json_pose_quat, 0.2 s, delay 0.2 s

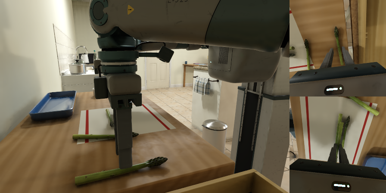R 589 100 51, 0 0 -100, 98 19 0, 10. L 552 432 39, 0 0 -100, -18 98 0, 37. Base. Camera 539 742 235, -10 -96 -24, -99 11 -2
{"right": {"position": [0.589, 0.100, 0.051], "rotation": [0.001, 0.635, 0.773, -0.001], "gripper": 0.010}, "left": {"position": [0.552, 0.432, 0.039], "rotation": [0.002, -0.090, 0.996, 0.000], "gripper": 0.037}, "base": [0.000, 0.000, 0.000]}

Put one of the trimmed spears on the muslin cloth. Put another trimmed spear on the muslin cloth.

{"right": {"position": [0.592, 0.135, 0.036], "rotation": [0.002, 0.634, 0.773, 0.002], "gripper": 0.008}, "left": {"position": [0.550, 0.440, 0.021], "rotation": [0.001, -0.095, 0.996, 0.000], "gripper": 0.032}}
